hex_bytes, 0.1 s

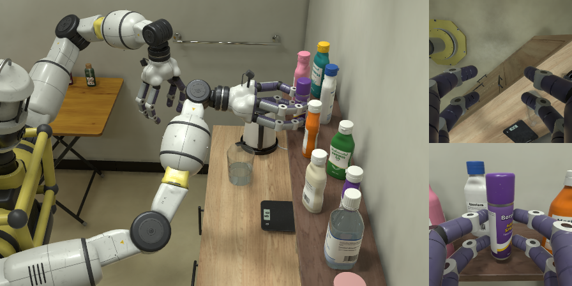R 278 889 1408, 99 11 -6, -6 0 -100, 40, tips 30 -32 234, 29 34 234, -29 35 234, -29 -32 234. L -209 1103 1729, 0 100 0, 70 0 71, 89, tips 30 57 235, 29 -58 235, -29 -57 235, -29 58 234. Camera 1439, 0 59 81, 100 0 0

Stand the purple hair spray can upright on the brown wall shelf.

7D7800832800800800DFE8008008008008008008008008008008008008008008008008008008EA800800800800800800800800800800800800
